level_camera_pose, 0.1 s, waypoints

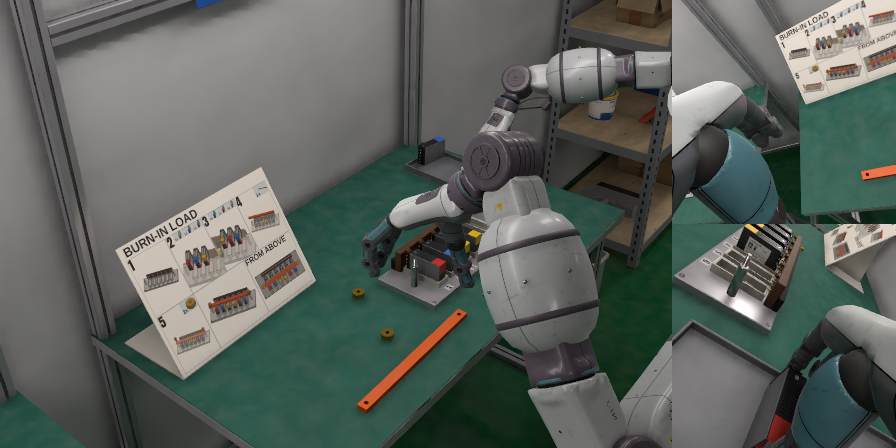R 387 1118 1998, -4 100 -3, -71 -6 -70, 57, tips 21 7 154, 22 114 155, 9 55 82. L 107 758 1047, 0 100 0, 93 0 -36, 119, tips 21 14 152, 30 -130 154, 6 -130 154. Base. Camera 1176, -2 54 84, 100 3 0
R597780749496600497429494430057t500500500i500500500m500500500 L527690512500600500593500464119t500500500i500500500m500500500 B500500500

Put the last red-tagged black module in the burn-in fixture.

R597770749495600496429494430043t501518500i501485501m500501497
